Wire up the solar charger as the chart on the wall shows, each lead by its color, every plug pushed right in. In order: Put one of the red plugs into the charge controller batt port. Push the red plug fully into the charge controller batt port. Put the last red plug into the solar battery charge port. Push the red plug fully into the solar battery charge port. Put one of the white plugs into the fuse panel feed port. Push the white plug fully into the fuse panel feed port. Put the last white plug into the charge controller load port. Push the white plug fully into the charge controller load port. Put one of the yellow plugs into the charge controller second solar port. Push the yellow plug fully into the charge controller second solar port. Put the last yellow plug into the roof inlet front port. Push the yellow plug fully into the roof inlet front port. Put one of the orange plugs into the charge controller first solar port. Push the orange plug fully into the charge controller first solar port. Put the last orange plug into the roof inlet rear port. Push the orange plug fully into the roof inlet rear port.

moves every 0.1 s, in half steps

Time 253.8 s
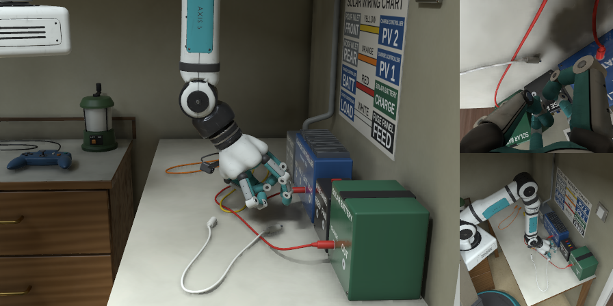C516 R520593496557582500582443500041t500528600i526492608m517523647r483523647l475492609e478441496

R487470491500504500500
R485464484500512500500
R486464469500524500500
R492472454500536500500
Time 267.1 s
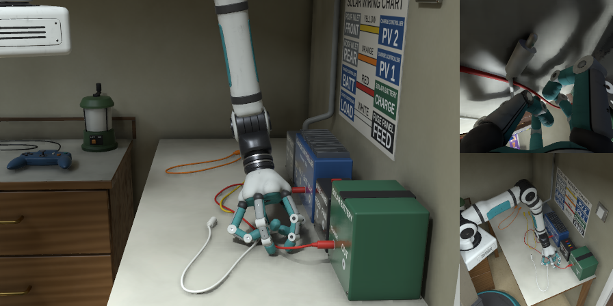C516 R520610480517582445524443422041t500528600i526492608m517523646r483523646l475492609e482461509

Rr500501501
hold
hold
Rr500499500
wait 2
R501490496
R502480491
R502464487
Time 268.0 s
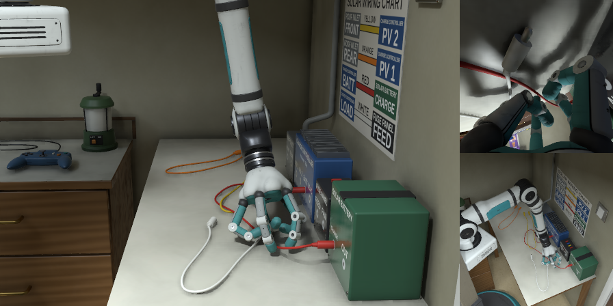C516 R521608479517582445524443422041t500528600i526492608m517523646r483523646l475492609e482459509

R503450482
R504444480
R504446480
R504458484
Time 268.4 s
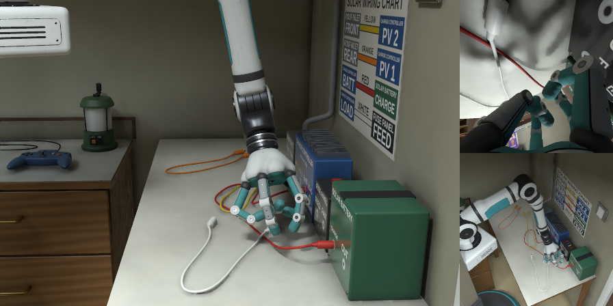C516 R522597475517582445524443422041t500528600i526492608m517523646r483523646l475492609e480449505

R501474489
R500488494
R499494498
hold
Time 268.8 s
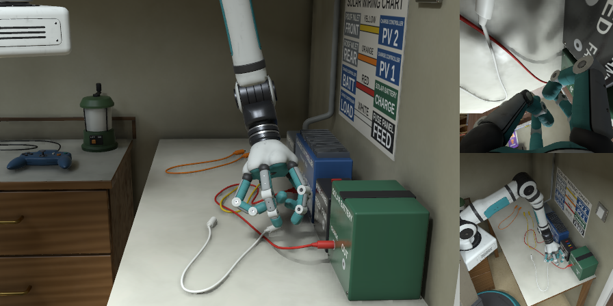C516 R522594474517582445524443422041t500528600i526492608m517523646r483523646l475492609e479446504

hold
R498512507500502500500
R496528514
R492544523500502500500
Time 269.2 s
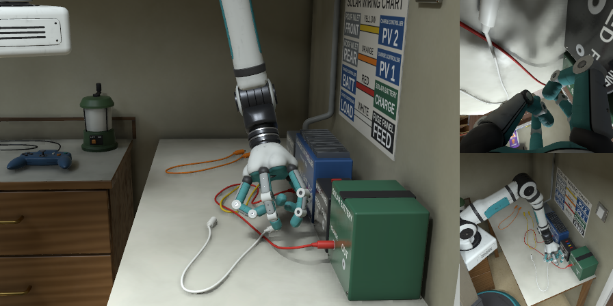C516 R522597475516582445524443422041t500528600i526492608m517523646r483523646l475492609e480449506

R490554528500502500500
R492552523
R494542514
R497528505
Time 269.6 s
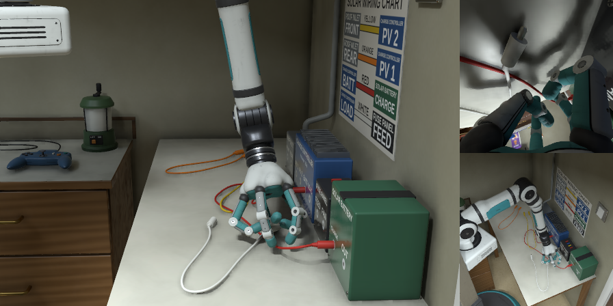C516 R521608480516582445523442421041t500528600i526492608m517523646r483523646l475492609e482459510

R498518501
hold
hold
hold
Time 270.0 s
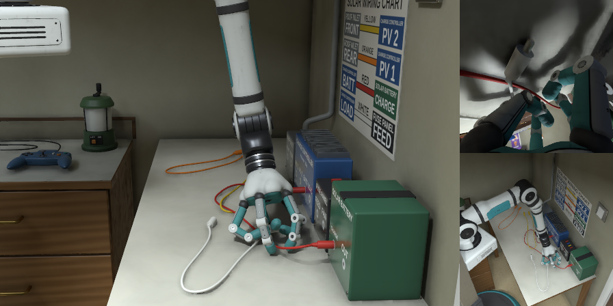C516 R521610480516582445523443421041t500528600i526492608m517523646r483523646l475492609e482461510

hold
Rm495493501r505494501
hold
Rm495493500r505493500
hold
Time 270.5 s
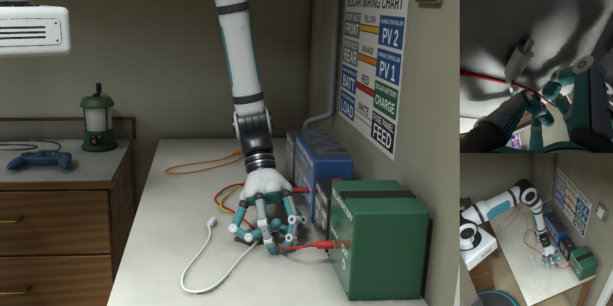C516 R521610480516582445523443421030t500528600i526492608m512517647r488517647l475492609e482461510

Rm498497499r502497499
Rm497496499r503497498
Rm497496499r503496498
Rm497495499
Rm498495498r500499500
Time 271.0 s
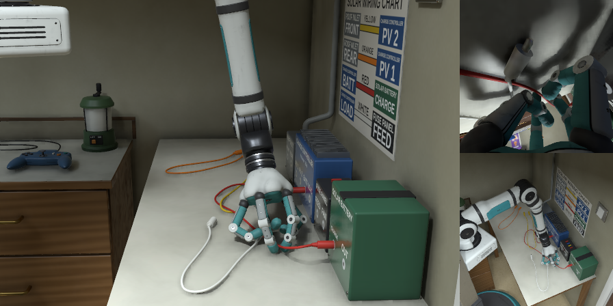C516 R521610481516582445523443421026t500528600i526492608m510515647r491513646l475492609e482461510

Rr499501501
Rm499496497
Rm500497497r499502501
Rm502498497r498503501
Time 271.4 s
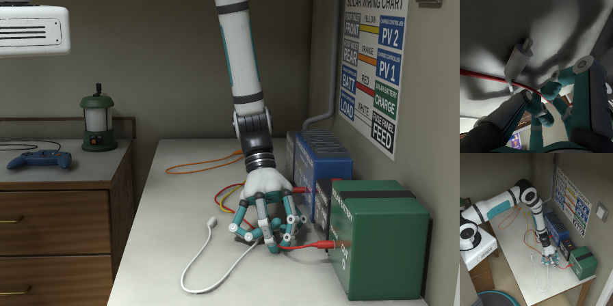C516 R521610481516582445523443421024t500528600i526492608m509512645r490514646l475492609e482461510

Rm504501499r497503501
Rm506506500r495506500
Rm504507499r495506499
Rm503508499r495507499
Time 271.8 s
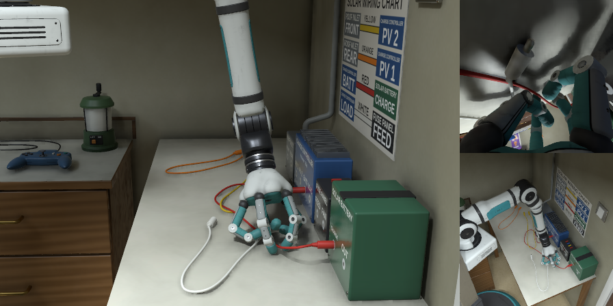C516 R521610481516582445523443421033t500528600i526492608m514516643r486519646l475492609e482461510

Rm504508502
Rm503505503r498502501
hold
Rm500501502
hold
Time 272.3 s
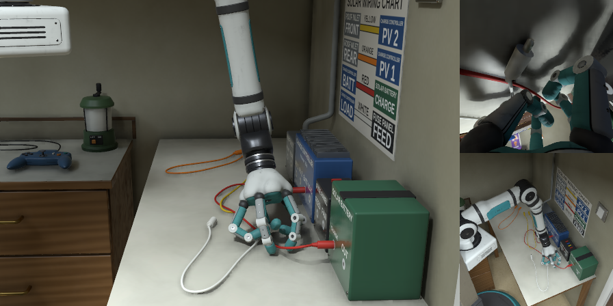C516 R521610480516582445523443421041t500528600i526492608m517524647r483523647l475492609e482461510

hold
hold
R498492499
R498482499
R498468501
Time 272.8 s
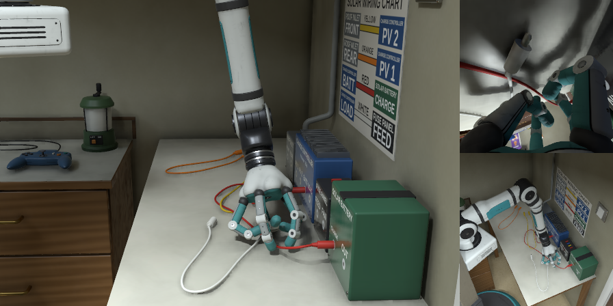C516 R520608480516582445523443421041t500528600i526492608m517524647r483523647l475492609e482460510

R499458502500496500500
R497456505500486500500
R492458509500474500500
R489466514500460500500
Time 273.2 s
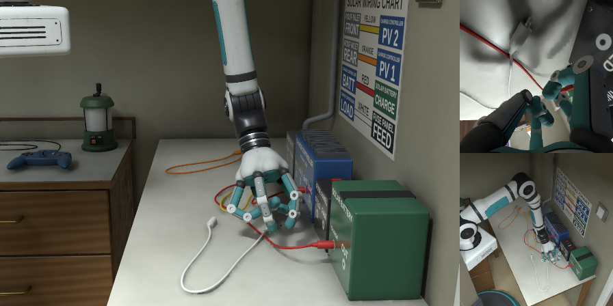C516 R520599482524582448534443425041t500528600i526492608m517524647r483523647l475492609e480450510

R489474518500448500500
R489480518500442500500
R489484518500440500500
R491484517502440499500
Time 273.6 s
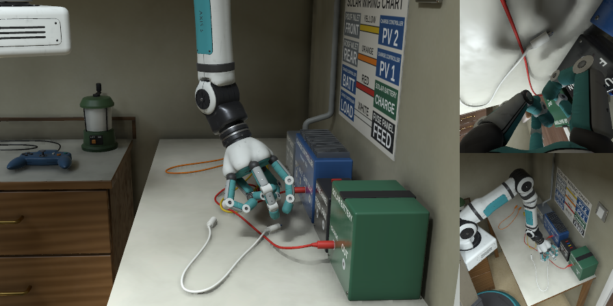C516 R518595487543582462562443447041t500528600i526492608m517524647r483523647l475492609e478444509

R493484519502438499500
R493488519500436500500
R494490516500436500500
R498494515502436499500
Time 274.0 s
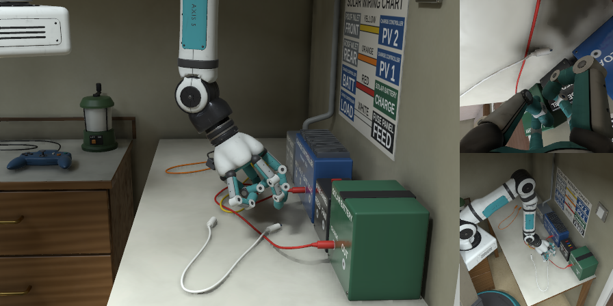C516 R518593491555582486580443480041t500528600i526492608m517524647r483523647l475492609e477440501

R502498514502436499500
R505502515502436499500
R507502515502436499500
R508504514502436499500
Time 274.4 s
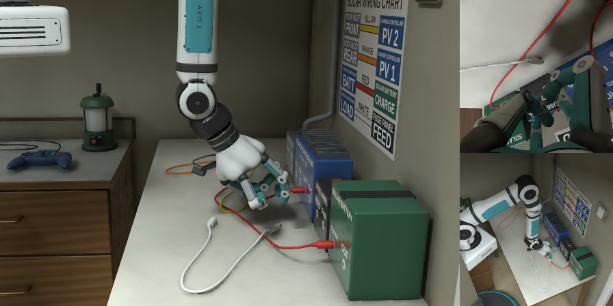C516 R519593496556582513580443518041t500528600i526492608m517524647r483523647l475492609e478440490

R511504515500438500500
R510502514500444500500
R510500512502450499500
R507502508502462499500
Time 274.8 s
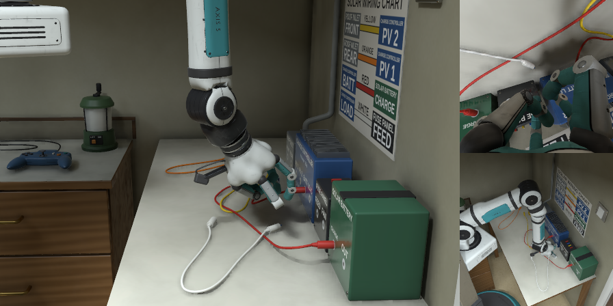C516 R521594500546582533567443548041t500528600i526492608m517524647r483523647l475492609e477442482

R504500505500476500500
R501500504500488500500
hold
hold
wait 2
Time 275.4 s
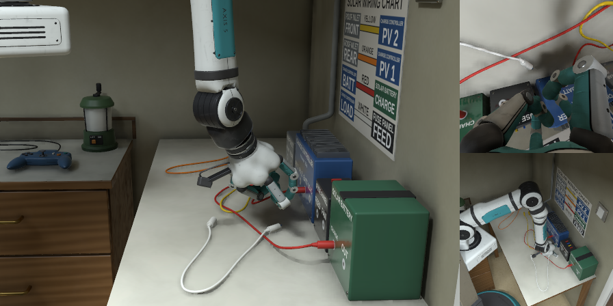C516 R521594500544582537563443553041t500528600i526492608m517524647r483523647l475492609e477442480

hold
R496498501
hold
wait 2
R493512496
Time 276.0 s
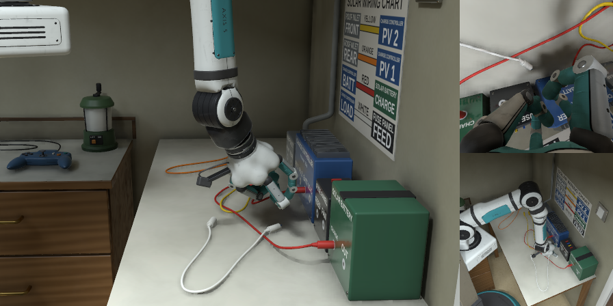C516 R521594500544582537563443553041t500528600i526492608m517524647r483523647l475492609e477442480

R487526491
R481542485
R478552482499498498500
R481552485
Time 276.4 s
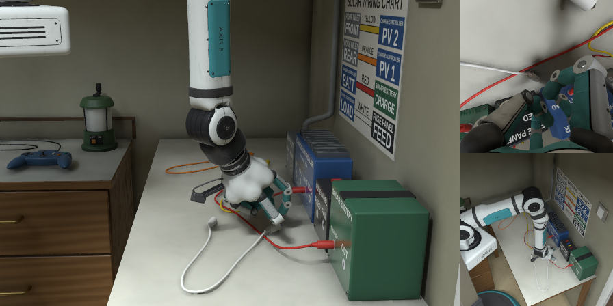C516 R518603498544582537562443553041t500528600i526492608m517524647r483523647l475492609e480450477

R486542489
R494526495
R498516499
hold
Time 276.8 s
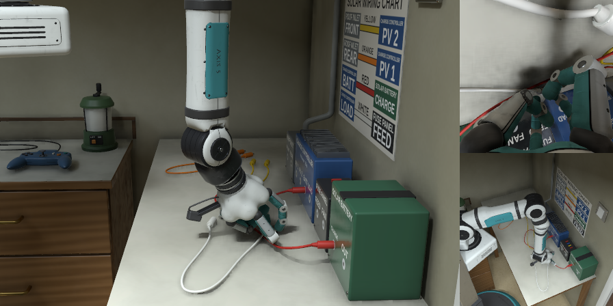C516 R516610496544582537562443553041t500528600i526492608m517524647r483523647l475492609e481457475

R498500501
hold
hold
Rm495493500r505493500
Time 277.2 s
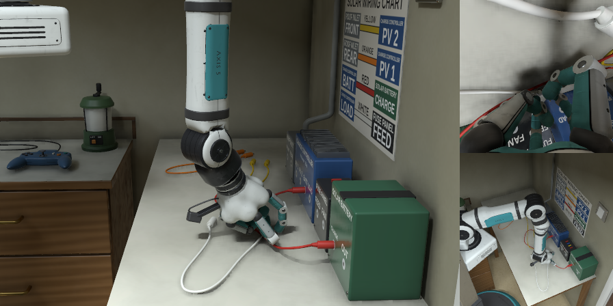C516 R516610496544582537562443553041t500528600i526492608m517524647r483523647l475492609e481458475

hold
Rm495492500r506493500
hold
Rm495494498r505494498
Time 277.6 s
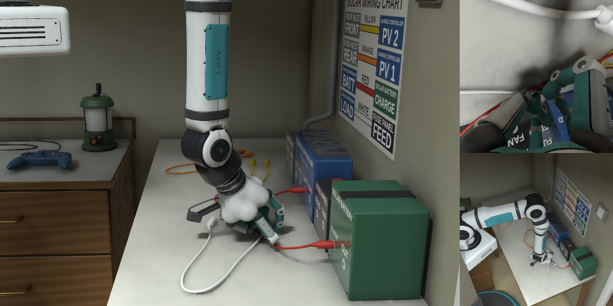C516 R516610496544582537562443553031t500528600i526492608m513517648r487517648l475492609e481457475

Rm493492497r507493497
Rm491491495r508492495
Rm489492494r509493494
Rm488493493r510494494
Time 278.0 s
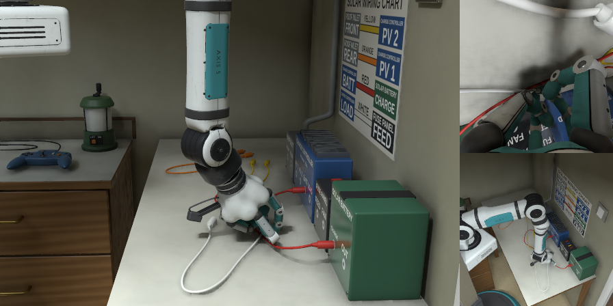C516 R516610497544582537562442553027t500528600i526492608m512513647r488513647l475492609e481457475

Rm487496493r511497494
hold
hold
hold
R498496499
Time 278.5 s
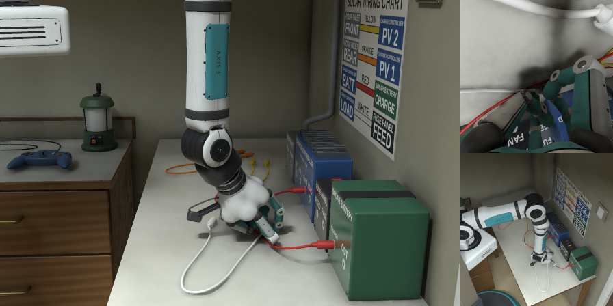C516 R516610496544582537562442553026t500528600i526492608m512513646r488512645l475492609e481457475

R498486499
R498472501500502500500
R500458500500504500500
R502450501500510500500
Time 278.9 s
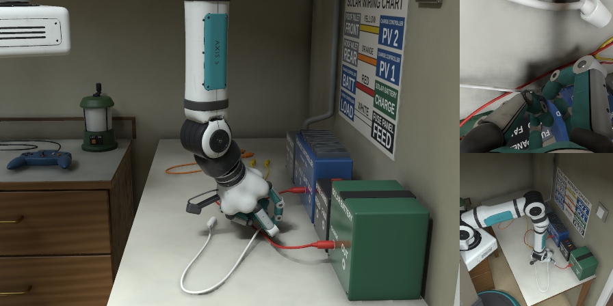C516 R516605496544582536563443552025t500528600i526492608m511512645r488512645l475492609e480452475

R506446500500516500500
R513450500500528500500
R518458503500538500500
R522470504500548500500
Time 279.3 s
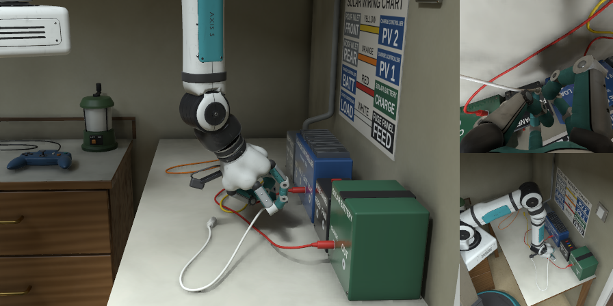C516 R519595496550582527572443539025t500528600i526492608m511512645r488512645l475492609e477442481

R526480503500554500500
R524484503500550500500
R520486504500542500500
R515490502499532498500
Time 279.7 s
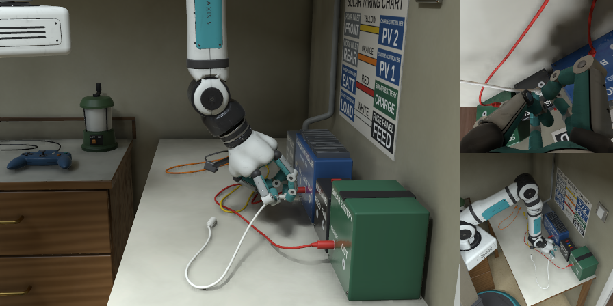C516 R525591497556582508581443511025t500528600i526492608m511512645r488512645l475492609e477439492

R511492501499520498500
R504494501500510500500
R500496500
hold
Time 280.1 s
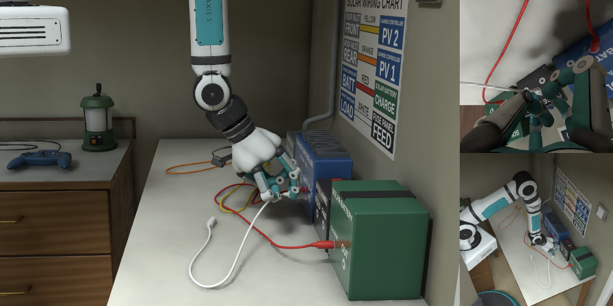C516 R527590497557582502582443503025t500528600i526492608m511512645r488512645l475492609e477438495

hold
hold
R501512498498498501500
R504526499
R508538498499496498500
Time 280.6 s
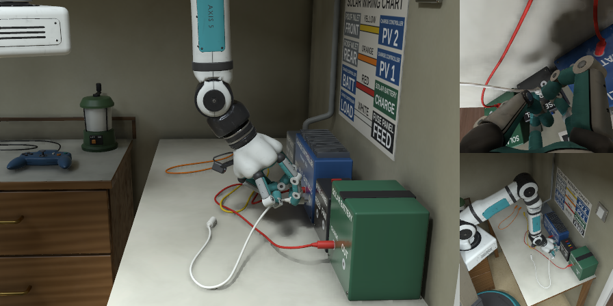C516 R527594497557582502582443504025t500528600i526492608m511512645r488512645l475492609e478441495

R510542499
R514530498500496500500
R519514501
R518504499
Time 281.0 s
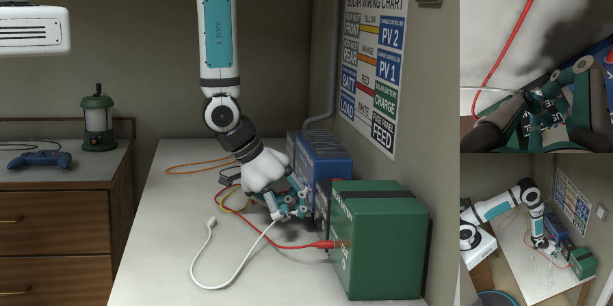C516 R531600496557582504582443506025t500528600i526492608m511512645r488512645l475492609e481448494

R515500500
R515496500
R515496502
R513496500
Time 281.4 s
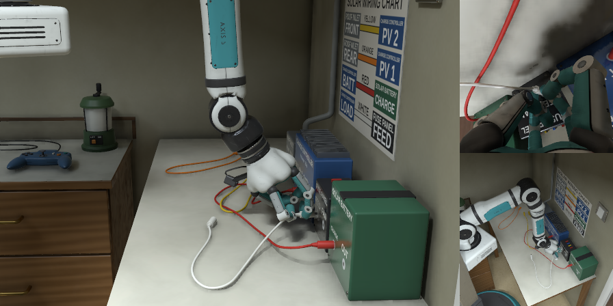C516 R534600497557582504582443506022t500528600i526492608m511509644r488509643l475492609e481448494

R511496501
R504498501
R500498500
R496498499
